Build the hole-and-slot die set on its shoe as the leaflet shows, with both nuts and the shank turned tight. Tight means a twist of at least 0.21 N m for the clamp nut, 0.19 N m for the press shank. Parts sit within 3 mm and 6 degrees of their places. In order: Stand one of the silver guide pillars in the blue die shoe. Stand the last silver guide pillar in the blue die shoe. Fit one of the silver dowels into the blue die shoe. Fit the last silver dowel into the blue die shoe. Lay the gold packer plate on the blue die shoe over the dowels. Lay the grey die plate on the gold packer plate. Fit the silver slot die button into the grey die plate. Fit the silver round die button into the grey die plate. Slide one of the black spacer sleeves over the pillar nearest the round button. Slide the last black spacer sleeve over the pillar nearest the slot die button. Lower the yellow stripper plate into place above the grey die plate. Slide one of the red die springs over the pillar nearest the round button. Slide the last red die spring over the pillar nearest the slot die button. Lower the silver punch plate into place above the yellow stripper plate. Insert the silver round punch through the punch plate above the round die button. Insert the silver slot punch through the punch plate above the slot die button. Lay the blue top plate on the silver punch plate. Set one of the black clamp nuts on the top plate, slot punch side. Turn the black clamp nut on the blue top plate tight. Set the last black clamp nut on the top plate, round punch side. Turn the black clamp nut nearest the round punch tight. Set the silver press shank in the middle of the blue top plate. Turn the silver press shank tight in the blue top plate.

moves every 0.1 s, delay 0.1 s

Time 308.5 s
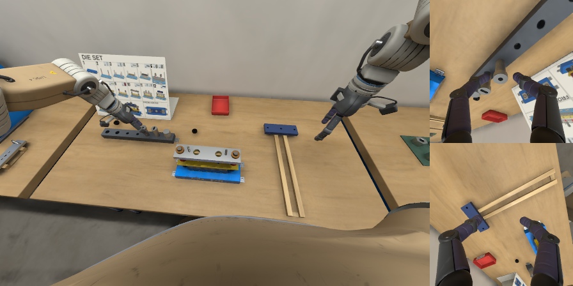C557 R587590323500600500442500419069t500457646i500542647e622508284 L416627353521596518435500576042t500529646i500471647e402537287 E491556

hold
hold
hold
L499499498
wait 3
Lt500496501i500505500
hold
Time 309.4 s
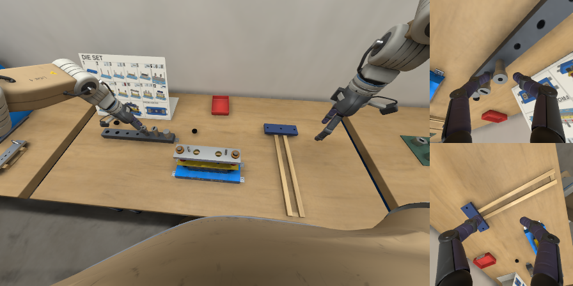C557 R587590323500600500442500419069t500457646i500542647e622508284 L416627353521596518435500576042t500529646i500471647e402537288 E491556

Lt500496500i500505500
Lt500494500i500505500
Lt500494500i500505500
Lt500495500i500505500
Lt500495500i500499500
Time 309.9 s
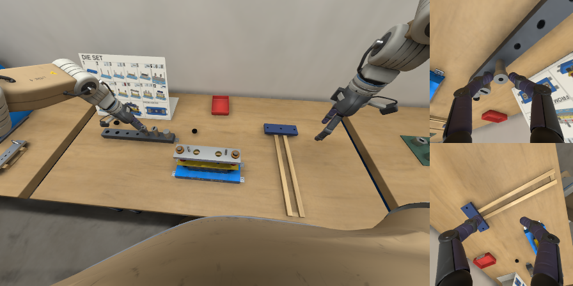C557 R587590323500600500442500419069t500457646i500542647e622508284 L416627353521596518435500576026t500521646i500478647e402537288 E491556

Lt500496499i500505499
Lt500491497i500515495
Lt500486494i500525490
Lt500485493i500526489
Lt500484493i500526489
